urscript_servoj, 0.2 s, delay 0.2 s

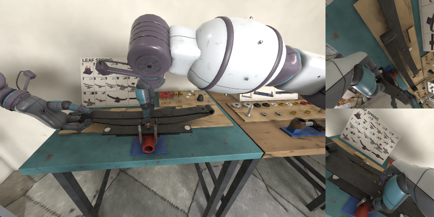R joints 135 32 -80 123 67 -97 86, 653 24 148, 0 0 -100, 100 1 0, 39, tips 21 26 153, 30 85 154, 5 86 154. L joints -23 104 60 113 142 -59 110, 649 227 151, 1 -100 -3, -6 -3 100, 0, tips 20 -45 153, 29 -66 154, 4 -64 154. Torso joints 273. Base. Head -4 31. Camera 270 -4 395, 85 -6 -52, -7 -100 0
servoj([2.3536, 0.5641, -1.3930, 2.1419, 1.1640, -1.7000, 1.5083]) # right
rq_move(171) # right
set_thumb([0.021, 0.026, 0.153]) # right
set_index([0.030, 0.085, 0.154]) # right
set_middle([0.005, 0.086, 0.154]) # right
servoj([-0.3995, 1.8166, 1.0518, 1.9754, 2.4810, -1.0269, 1.9122]) # left
rq_move(255) # left
set_thumb([0.020, -0.045, 0.153]) # left
set_index([0.029, -0.066, 0.154]) # left
set_middle([0.004, -0.064, 0.154]) # left
set_torso([0.273])
set_base([0.000, 0.000, 0.0000])
set_head([-0.0695, 0.5418])

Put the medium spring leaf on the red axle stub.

servoj([2.3245, 0.5547, -1.4023, 2.1526, 1.1349, -1.7042, 1.5239]) # right
rq_move(203) # right
set_thumb([0.024, 0.056, 0.145]) # right
set_index([0.030, 0.066, 0.148]) # right
set_middle([0.006, 0.077, 0.151]) # right
servoj([-0.4221, 1.8108, 1.0264, 1.9732, 2.4901, -1.0042, 1.8681]) # left
set_thumb([0.022, -0.072, 0.142]) # left
set_index([0.029, -0.050, 0.147]) # left
set_middle([0.007, -0.050, 0.146]) # left
set_torso([0.278])
set_base([0.000, 0.000, -0.0002])
